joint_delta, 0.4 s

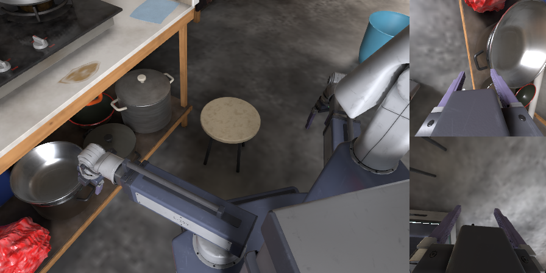R joints 28 15 74 0 -90 -28, 481 -400 202, 0 0 -100, 0 -100 0, 80. L joints 48 3 10 0 -70 86, 380 536 216, 23 25 -94, 68 65 34, 61. Torso joints 115. Camera -231 319 1155, 61 -19 -77, -24 -97 4

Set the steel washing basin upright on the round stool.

L501502502498506505500
